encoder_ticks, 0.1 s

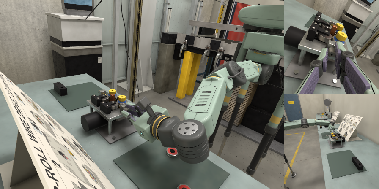R joints 1 99 -132 31 -119 110 83, 915 -111 97, -5 -97 -24, -91 -5 42, 13. Torso joints 618. Base. Camera 1205 273 390, -60 -68 -43, -77 63 9
2060,3170,547,2396,693,3305,2992,13,618,0,0,2048

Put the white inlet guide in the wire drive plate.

2066,3172,547,2405,693,3303,2996,0,618,0,0,2048
